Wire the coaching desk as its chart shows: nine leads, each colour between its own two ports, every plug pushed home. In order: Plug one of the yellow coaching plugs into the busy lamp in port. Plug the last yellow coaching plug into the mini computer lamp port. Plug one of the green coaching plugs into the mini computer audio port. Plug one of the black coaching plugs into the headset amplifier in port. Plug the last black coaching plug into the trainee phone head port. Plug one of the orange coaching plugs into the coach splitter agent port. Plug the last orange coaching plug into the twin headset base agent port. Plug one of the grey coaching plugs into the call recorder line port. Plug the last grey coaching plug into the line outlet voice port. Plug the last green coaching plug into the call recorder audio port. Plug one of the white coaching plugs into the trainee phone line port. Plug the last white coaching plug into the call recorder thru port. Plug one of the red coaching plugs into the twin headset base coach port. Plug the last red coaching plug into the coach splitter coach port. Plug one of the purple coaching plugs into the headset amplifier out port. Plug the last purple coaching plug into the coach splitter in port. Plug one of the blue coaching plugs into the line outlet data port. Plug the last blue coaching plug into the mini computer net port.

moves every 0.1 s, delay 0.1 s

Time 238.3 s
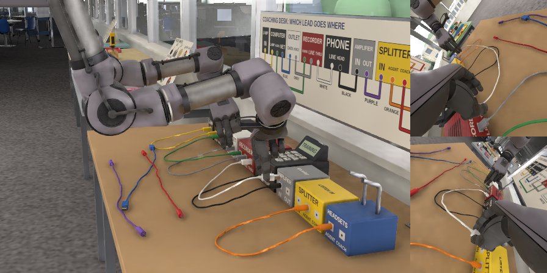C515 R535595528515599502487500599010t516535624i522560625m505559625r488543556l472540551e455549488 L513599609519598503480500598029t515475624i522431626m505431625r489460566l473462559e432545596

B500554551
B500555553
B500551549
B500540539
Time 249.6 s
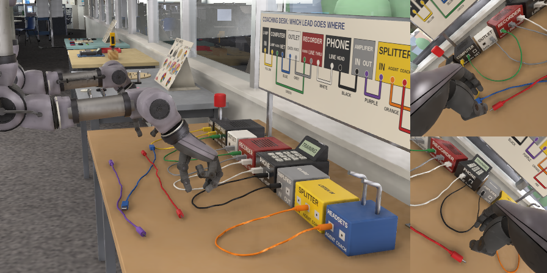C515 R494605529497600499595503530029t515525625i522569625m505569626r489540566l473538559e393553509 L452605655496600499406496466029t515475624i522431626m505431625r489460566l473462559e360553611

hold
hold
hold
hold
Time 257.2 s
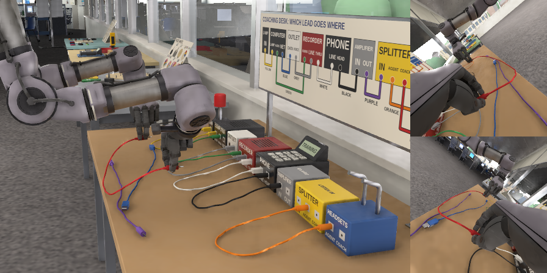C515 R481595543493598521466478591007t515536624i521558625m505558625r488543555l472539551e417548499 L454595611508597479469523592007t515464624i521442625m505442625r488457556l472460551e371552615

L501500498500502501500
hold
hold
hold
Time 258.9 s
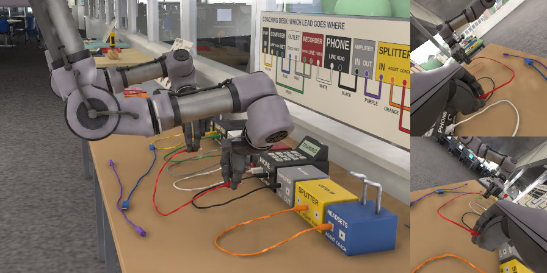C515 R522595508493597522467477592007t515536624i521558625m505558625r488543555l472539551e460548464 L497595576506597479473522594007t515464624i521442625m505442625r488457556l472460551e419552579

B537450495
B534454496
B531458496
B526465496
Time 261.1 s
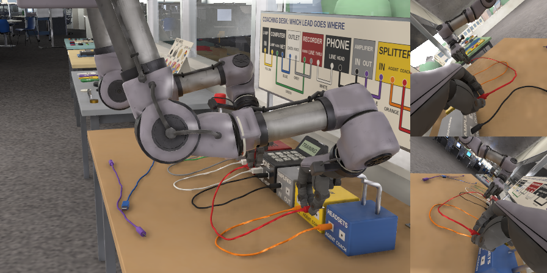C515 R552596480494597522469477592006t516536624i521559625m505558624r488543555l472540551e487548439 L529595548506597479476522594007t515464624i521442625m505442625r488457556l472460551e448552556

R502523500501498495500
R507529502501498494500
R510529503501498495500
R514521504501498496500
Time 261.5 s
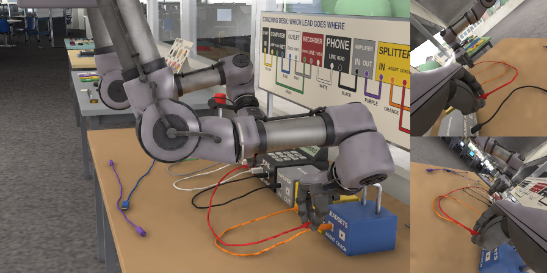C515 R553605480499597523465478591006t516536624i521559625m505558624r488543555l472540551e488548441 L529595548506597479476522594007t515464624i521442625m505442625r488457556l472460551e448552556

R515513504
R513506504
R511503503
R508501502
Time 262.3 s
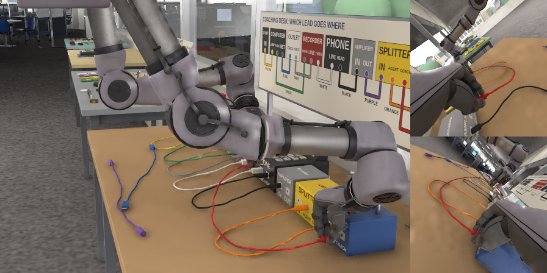C515 R562612482502597524463478590006t516536624i521559625m505558624r488543555l472540551e499544446 L529595548506597479476522594007t515464624i521442625m505442625r488457556l472460551e448552556

R503499501500501499500
R503499501501502498500
R503498501502502496500
R504497501502501495500
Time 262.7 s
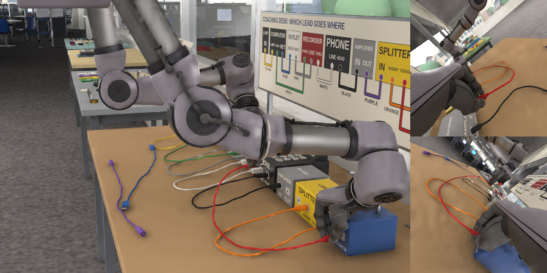C515 R563612483504597525464478591006t516537624i521559625m505558624r488543555l472540551e498544446 L529595548506597479476522594007t515464624i521442625m505442625r488457556l472460551e448552556

R504497501502501496500
hold
Rt500519492
hold
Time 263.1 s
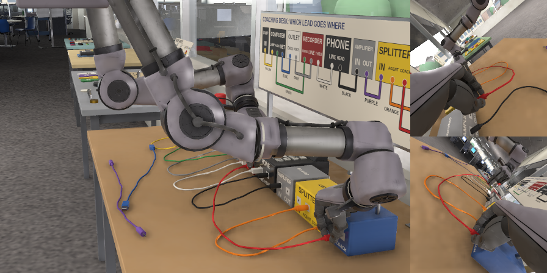C515 R564612483508596527464478591006t516537624i521559625m505557624r488543555l472540551e497545445 L529595548506597478476522594007t515464624i521442625m505442625r488457556l472460551e448552556

hold
R506498501500499499500t501527488i499484494m500489495
R509498501500497499500t501528487i499483493m500488494
Rt502529486i499482492m500487493
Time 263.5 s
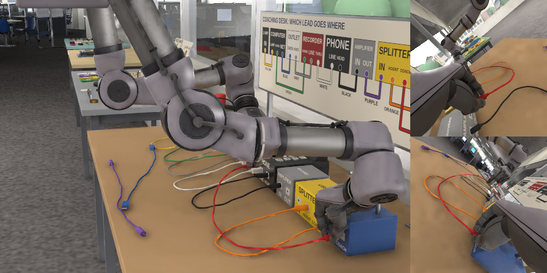C515 R564612483508596527463478590005t516537623i521559625m505557624r488543555l472540551e497544445 L529595548506597478476522594007t515464624i521442625m505442625r488457556l472460551e448552556

Ri498481492
R502498501501502499500
R501498501501503499500t501522491i499486495m500490496
R500499501t500508498i500495499m500497499
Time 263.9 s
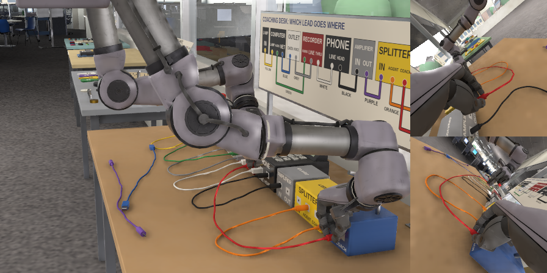C515 R565612483508596527462477590005t516538623i521559625m505556624r488543555l472540551e499544445 L529595548506597478476522594007t515464624i521442625m505442625r488457556l472460551e448552556

Rt501500500i500501500m500501500
Rt500500499
Rt500500499i500501499m500501499
Ri500501500m500501500
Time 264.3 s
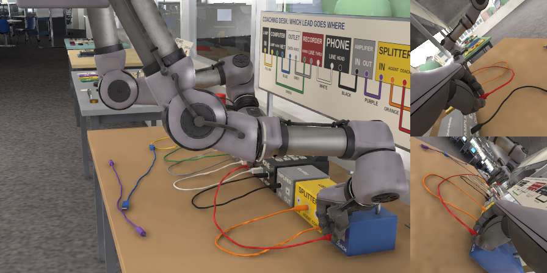C515 R565611483509596528464477590008t516536624i522560626m505558624r488543555l472540551e497544445 L529595548506597478476522594007t515464624i521442625m505442625r488457556l472460551e448552556

Rt500498500i500503500m500503500
Ri500502500
R500501500500501500500
R496503499500504500500t500498500r500499503l500499502
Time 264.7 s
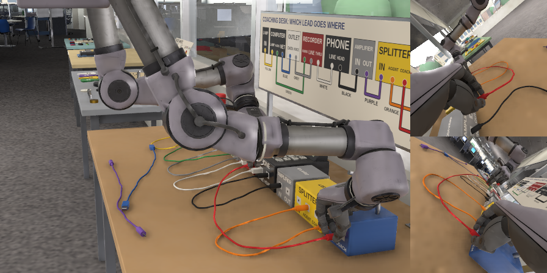C515 R565611483509596528464477590012t516534624i522563625m505560624r488543555l472540551e497544445 L529595548506597479476522594007t515464624i521442625m505442625r488457556l472460551e448552556

R493504498500507499500t499498500m500501501r500499505l501498505
R494503498t499498501m500502501r500499505l501498506
Rr500499505l500498505
Rr500499505
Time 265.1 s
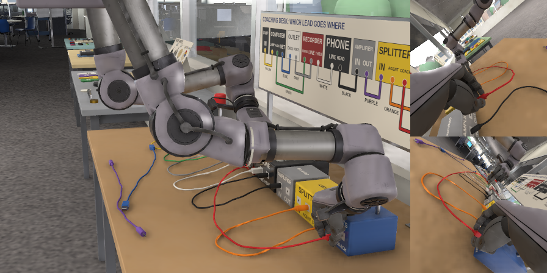C515 R563613483512596527469478593016t515532624i522563625m505562625r488542560l473538556e492546444 L529595548506597478476522594007t515464624i521442625m505442625r488457556l472460551e448552556

Rt500501500i500499500m500499500r500498505l500500502
Rt500505500i500496500m500496500
hold
R500500500t500505500i500496500m500495500l500500501
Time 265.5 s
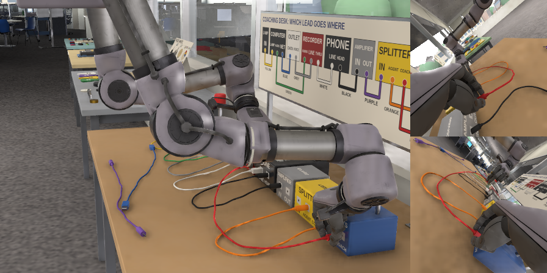C515 R563612483512596527469478593012t515534624i522561625m505560625r489540566l473538559e492546443 L529595548506597479476522594007t515464624i521442625m505442625r488457556l472460551e448552556

Rt500501500i500499500m500499500
Rt501513495i500494498m500494497r500501499l500500499
Rt503525489i499489495m500489494r500500497l500500497
Rt504533484i499484493m500485492
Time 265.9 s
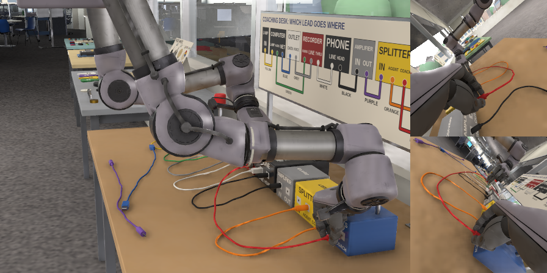C515 R563612483512596527469478593008t515536624i522559625m505559625r489540565l473538559e492546443 L529595548506597479476522594007t515464624i521442625m505442625r488457556l472460551e448552556

Rt504531485m500485492r500500497l500500498
Rt504527488i499485495m500486493r500500497l500500498
Rt503520492i499489496m500489495l500500498
Rr500500497l500500498
Rr500501497l500500498
R501500500l500501498
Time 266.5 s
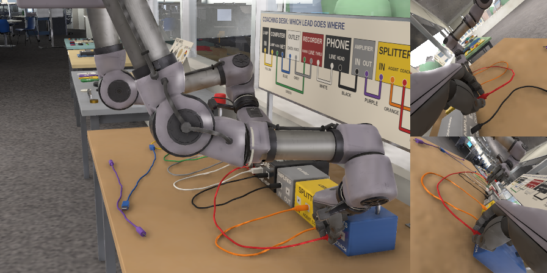C515 R563612483512596527469478592007t514537624i521559625m505559625r489540560l473538555e492546443 L529595548506597479476522594007t515464624i521442625m505442625r488457556l472460551e448552556

R504499500500498500500
R508498500500496500500r500501498l500501498
R511498501500495500500t504524490i499487495m500487494
R513497501500495499500t503527488i499485494m500486493l500501498
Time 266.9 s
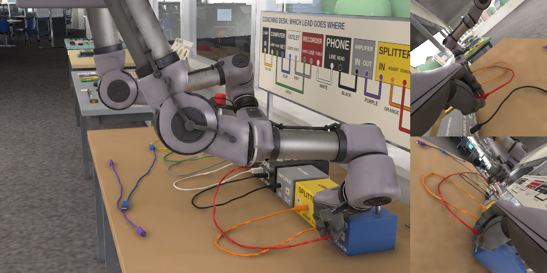C515 R563613483510596528466477591007t515537624i522559625m505559625r488541557l473539552e497545445 L529595548506597479476522594007t515464624i521442625m505442625r488457556l472460551e448552556

R514497502500496499500t503530486i499483493m500484492r500501499
R514497502500498499500t502529486i499482493l500501499
R511497501500499499500
R510497501t503529485i499482493m500485492
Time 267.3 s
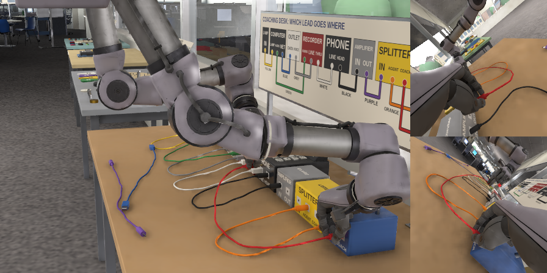C515 R565612483508596528461477589006t517539624i522560625m505559625r488542556l472540551e500543446 L529595548506597479476522594007t515464624i521442625m505442625r488457556l472460551e448552556

R511497501499500498500
hold
hold
hold
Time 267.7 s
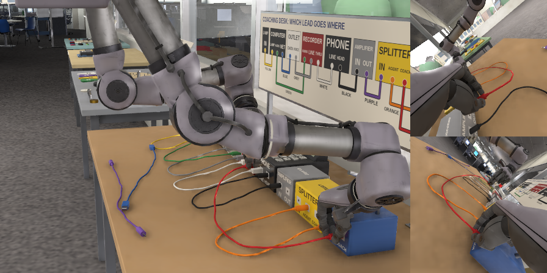C515 R565612483508596528460478589006t517539623i522561626m505559625r488543556l472540551e501543446 L528596548506597478476522594007t515464624i521442625m505442625r488457556l472460551e448552556

R505499501500505499500
R500499502500509499500t501522490i499486495m500488494
R500499502500507499500t500508497i500495498m500496498
Rt501500500i500501500m500501500
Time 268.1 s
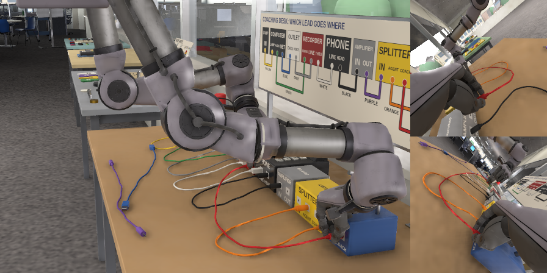C515 R565612483511596527466478592007t516538623i522560625m505560625r488543556l472540551e496545445 L529595548506597478476522594007t515464624i521442625m505442625r488457556l472460551e449552556

R502500501i500502500
Rt501500500m500501500
Ri500501500 Li499513495m500509496
Rt500498499i500503500m500503500
Rt499492500i501506500m500507500r500499503l500499502
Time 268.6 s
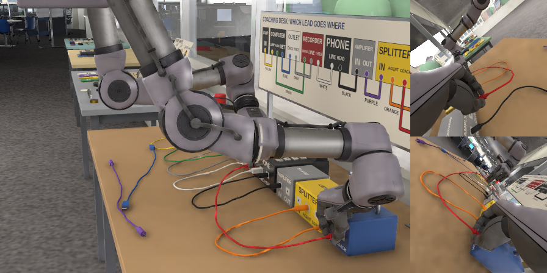C515 R565612483511596527467478592012t518536624i522563626m505562625r488543556l472540551e496545445 L529595548506597479476522594007t515464624i521443625m505442625r488457556l472460551e448552556

Rt498490500i500505500m500506500r500498506l500499504
Ri500502500m500503500r500497507l500499505
Rt498497501r500499506l500499505
Ri500499500r500500504l500499504
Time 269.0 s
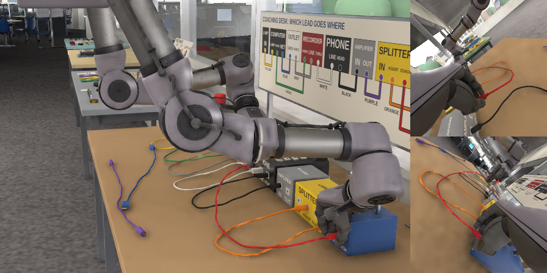C515 R565612483511596527467478592026t516527624i522568626m505567625r489540562l473539555e496545445 L529595548506597479476522594007t515464624i521442625m505442625r488457556l472460551e448552556

Rr500500503l500499504
hold
Rr500500502
Rr500500502
R499499500t500498500i500501500m500501500
R497497500i500502500m500502500r500500502
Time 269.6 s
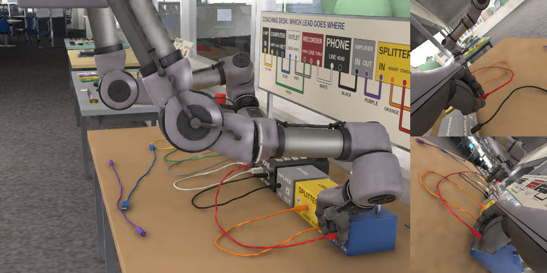C515 R565612483511596527467478592025t515527625i522567626m505567625r489540565l473538560e496545445 L529595548506597478476522594007t515464624i521443625m505442625r488457556l472460551e448552556

R494493498 L501500501500499500500
R489486496 L503500501500497500500
R485482494r500500499 L506500502500495500500
R481480491 L509500503500493500500
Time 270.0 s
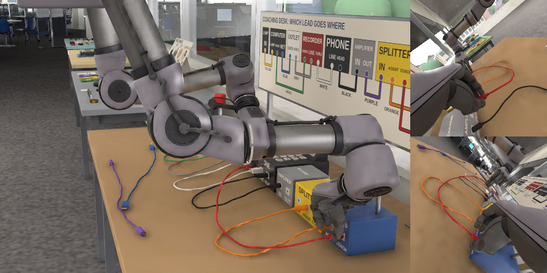C515 R562608482511596527467478592029t515525625i522569626m505569625r489540567l473538560e491547443 L530595548507597479473522594007t515464624i521442625m505442625r488457556l472460551e448552556

R481480490 L512500504500491499500
R485485492 L511500503500491499500
R489490495 L508500502500493500500
R494495497 L505500502500496500500
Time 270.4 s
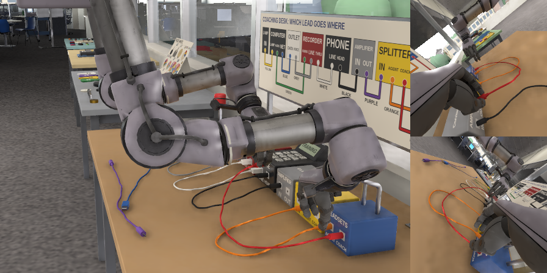C515 R555600478511596527467478592029t515525625i522569626m505569625r489540566l473538560e482549436 L535595550510597479462523590007t515464624i521443625m505442625r488457556l472460551e449552556

R497497498
hold
L500500500
hold
L500500500500499500500
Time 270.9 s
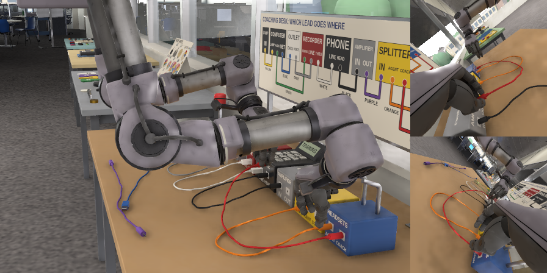C515 R553599478511596527467478592029t515525625i522569626m505569625r489540566l473538560e480549434 L536595550510597480460523589007t515464624i521443625m505442625r488457556l472460551e449552556

L500500500
hold
hold
B499497497
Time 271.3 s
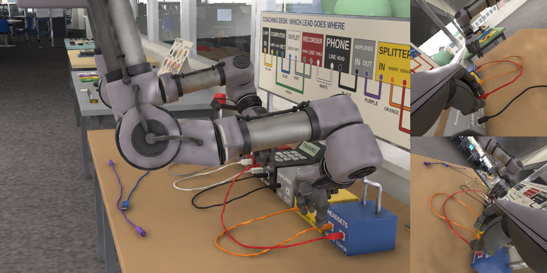C515 R553599478511596527467478592029t515525625i522569626m505569625r489540566l473538560e480549434 L536595550510597480459523588007t515464624i521443625m505442625r488457556l472460551e448552556

B498485485
B496469469
B494456456
B494451452
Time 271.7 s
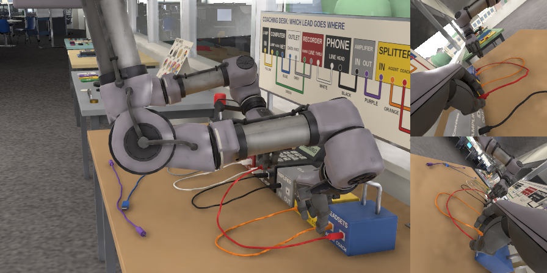C515 R552599463513596526473478594029t515525625i522569626m505569625r489540566l473538560e476549420 L539595536509597479464523591007t515464624i521443625m505442625r488457556l472460551e454552544

B494455456
B495466466
B498483482
hold
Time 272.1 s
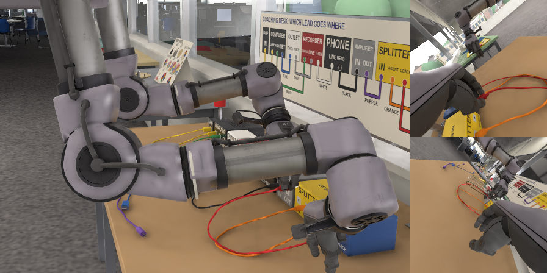C515 R549599432516596524483478596029t515525625i522569626m505569625r489540566l473538560e469549403 L544595506507597478475523594007t515464624i521443625m505442625r488457556l472460551e459552529

hold
hold
R499500498
hold
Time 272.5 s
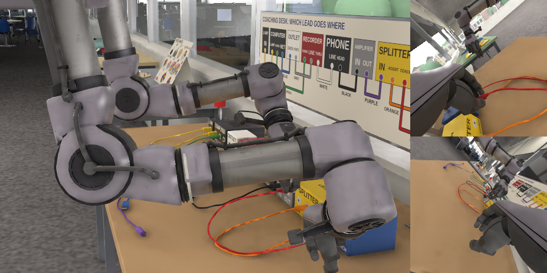C515 R548599432516596525484478596029t515525625i522569626m505569625r489540566l473538560e469549402 L544595506506597478475523594007t515464624i521443625m505442625r488457556l472460551e459552528

hold
hold
hold
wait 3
L500504500500500499500
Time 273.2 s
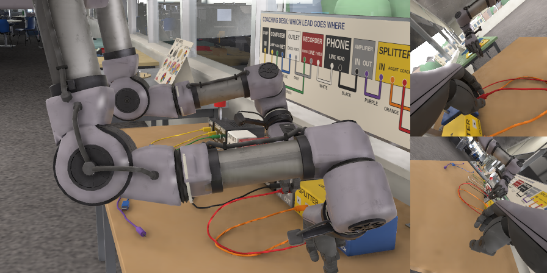C515 R548599431516596525484478596029t515525625i522569626m505569625r489540566l473538560e469549402 L544595506506597478475523594007t515464624i521443625m505442625r488457556l472460551e459552527

L500509500500499498500
L500517500500498497500
L502523501501498496500
L506528501501498496500
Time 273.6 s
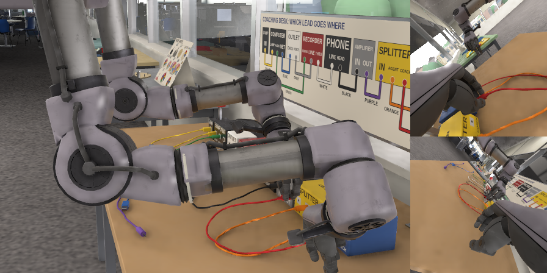C515 R548599431516596525484478596029t515525625i522569626m505569625r489540566l473538560e469549402 L545602506511597479475523594007t515464624i521443625m505442625r488457556l472460551e458552528

L511529502502498496500
L514521504
L515514504501499499500
L514507504
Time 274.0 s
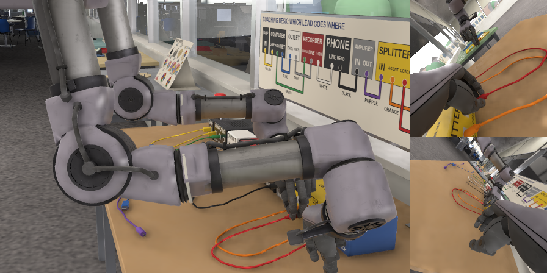C515 R548599431516596524484478596029t515525625i522569626m505569625r489540566l473538560e469549402 L550611507514597481474523594007t515464624i521443625m505442625r488457556l472460551e461551528

L510503503
L508500502
L505500501
L504500501
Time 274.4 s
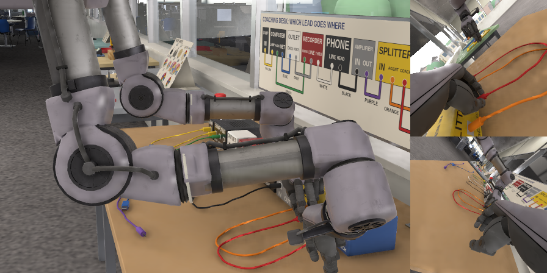C515 R548599431516596525484478596029t515525625i522569626m505569625r489540566l473538560e469549402 L554612508514597481473522594007t515464624i521443625m505442625r488457556l472460551e467550530

L504500501
L504499501
L503499501500499499500
L502499501501498498500
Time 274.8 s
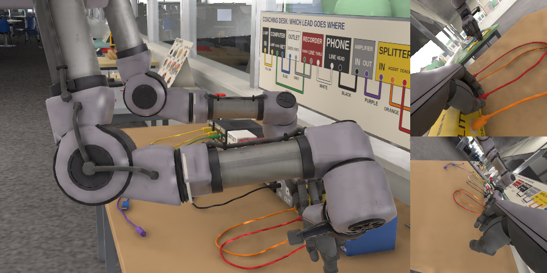C515 R548599431516596525484478596029t515525625i522569626m505569625r489540566l473538560e469549402 L555612509515597481473523594006t515464624i521442625m505442625r488457556l472460551e468550530

L503498501501498496500
L504498501501498495500
L504498501501499496500
L504498501501500497500
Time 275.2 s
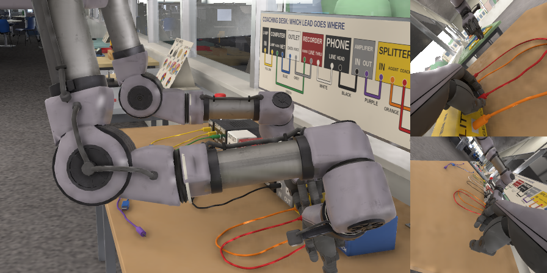C515 R548599431516596525484478596029t515525625i522569626m505569625r489540566l473538560e469549402 L556612509520596483472523593006t515464624i521442625m505442625r488457556l472460551e466550529

hold
hold
L506497502500501499500t503476490i499516493m500510495
L508497503500502499500t504471487i499518492m500513494
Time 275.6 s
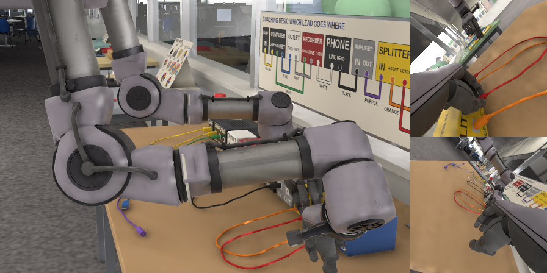C515 R548599431516596525484478596029t515525625i522569626m505569625r489540566l473538560e469549402 L556612509521596483472523593006t515464624i521442625m505443625r488457556l472460551e466551529

L508497504500502499500t504470486i498519492
L505498502t504469485i498519491
L503498501501499500500m500513493
L501499500501497500500t502476490i499515494m500510495
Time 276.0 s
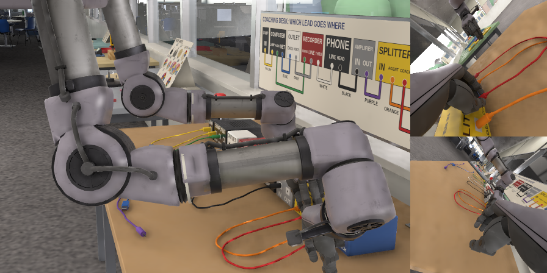C515 R548599431516596525484478596029t515525625i522569626m505569625r489540566l473538560e469549402 L557612509521596482475523594005t516463624i521442625m505443625r488457556l472460551e468550530

L500499500t501492498i500505499m500503499
L501499501500499499500t501500500i500499500m500499500
Lt501501500
Li500499500m500499500
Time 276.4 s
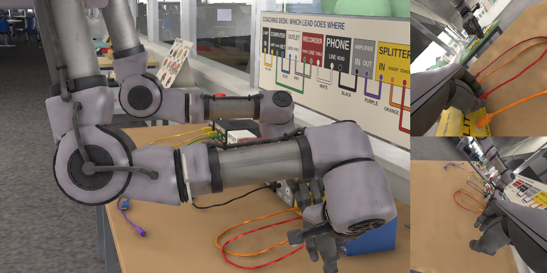C515 R548599431516596525484478596029t515525625i522569626m505569625r489540566l473538560e469549402 L557611509522596483472522593008t516465624i521441626m505442625r488457556l472460551e466550529

L500500500t500501500i500499500
Lt500502500i500497500m500497500
Lt500504499m500496499
Lt500503500
Lt499502500i500499500m500498500r500502504l500501504
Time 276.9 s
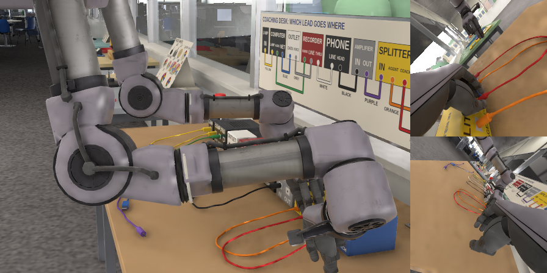C515 R548599431516596525484478596029t515525625i522569626m505569625r489540566l473538560e469549402 L557611509522596483472522593014t516468624i522438626m505439625r488457556l472460551e466550529

Lr500501505
L496503498500501498500r500500507l500501505
L493504497501502497500t499498500i500503499m500501500r500501507l500501505
L494503498501502498500t500495500i499506500m500504500l500501504
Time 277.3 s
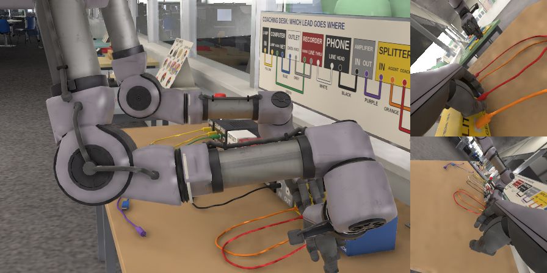C515 R548599431516596525484478596029t515525625i522569626m505569625r489540566l473538560e469549402 L556612509524596484474522594016t515469624i522438625m505437625r489459563l473461557e464551529

Lm500504500
Lt500496500i500504500m500504500
Lt500501500i500501499m500505500
Lt500499500i500503499m500501500
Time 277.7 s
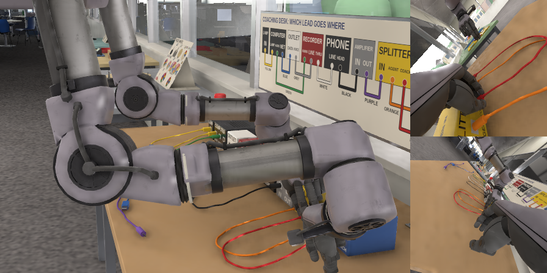C515 R548599431516596525484478596029t515525625i522569626m505569625r489540566l473538560e469549402 L555612509524596484475522594010t515466625i521442626m505441625r489460566l473462559e464551529

Lt501486495i499508497m500505497r500500499l500500499
Lt503473489i499514495m500510494r500500497l500500497
Lt504465484i499518493m500514492
Lt504468485r500500497
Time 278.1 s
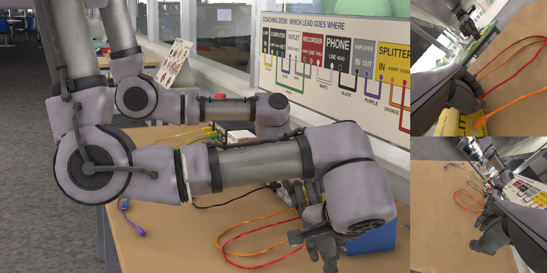C515 R548599431516596525484478596029t515525625i522569626m505569625r489540566l473538560e469549402 L555612509524596484475522594007t515464624i521443625m505442625r489460564l473462557e464551529

Lr500500497l500500498
Li499518492l500500498
Lr500500497l500500498
Lr500499497l500499498
L504499502500502500500
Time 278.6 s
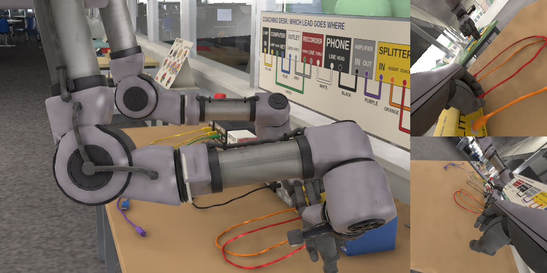C515 R548599431516596525484478596029t515525625i522569626m505569625r489540566l473538560e469549402 L555612508524596484475522594005t514463624i521443626m505442625r489460560l473462554e464551529

L508499504500504500500m500515492r500499498l500499498
L510498506500505499500
L512497507501505499500i498519492r500499498l500499498
L514497507501504499500
